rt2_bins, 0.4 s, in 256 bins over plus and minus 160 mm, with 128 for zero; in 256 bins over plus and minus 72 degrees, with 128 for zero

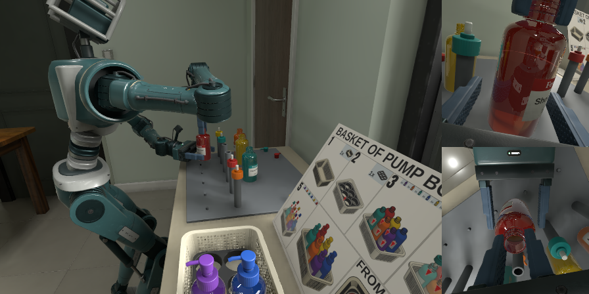R 333 -221 988, 0 0 -100, 74 68 0, 24. L 339 -228 895, 51 -86 0, -86 -51 0, 80. Base. Camera -114 -1010 1241, 52 78 -34, 82 -57 -4

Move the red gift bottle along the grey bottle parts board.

0 129 128 100 128 128 129 255 128 128 128 128 128 128 70 128 128 128
